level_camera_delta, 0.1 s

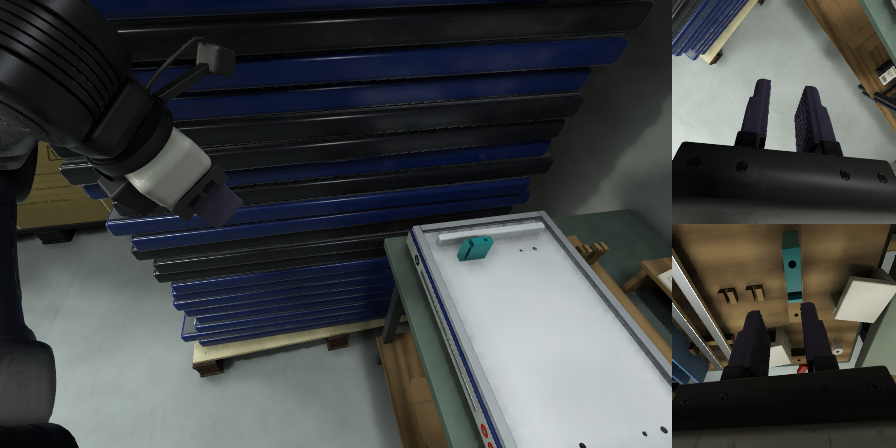R 515 499 -315, 0 100 0, 21 0 -98, 30. L -131 239 248, 26 92 28, 72 0 -69, 25. Base. Head 44 48. Camera 625, 0 74 67, 100 0 0

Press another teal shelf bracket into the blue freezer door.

R511523494500507500500 L500500500 B500500500 E500500
